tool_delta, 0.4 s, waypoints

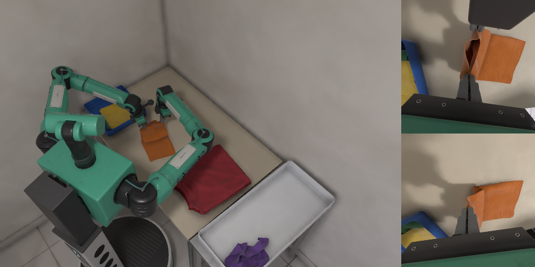R -221 1432 1209, -16 98 -7, 43 1 -90, 2. L -318 1431 1164, 14 99 6, 39 0 -92, 2. Base. Camera 1543, 0 79 61, 100 0 0

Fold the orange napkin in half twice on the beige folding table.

R501481499500500500499 L500481499500500500499 B500500500
